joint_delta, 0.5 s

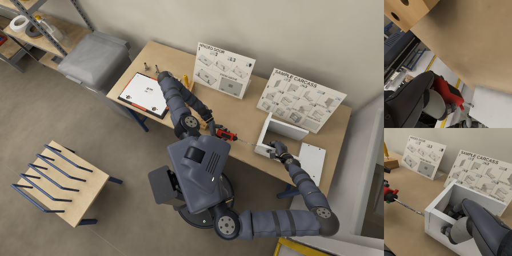R joints 102 23 -133 99 -27 6 153, 477 30 113, -28 32 -91, 64 77 7, 9, tips 17 33 124, 21 58 125, 3 56 125, -13 54 121, -28 53 109. L joints 58 92 -116 124 -6 32 -85, 295 219 99, 68 -73 -1, 56 52 64, 35, tips 15 -23 124, 19 -73 126, 4 -73 126, -12 -65 122, -28 -67 109. Torso joints 720. Base. Camera 39 -175 1282, 5 41 -91, 92 -37 -11

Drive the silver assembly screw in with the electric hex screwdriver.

R490496495494499497499491t505546472i499472486m501486493r501494497l500500500 L502497504497497501509485t504456480i501532489m501520493r500500500l500500500 B500500500
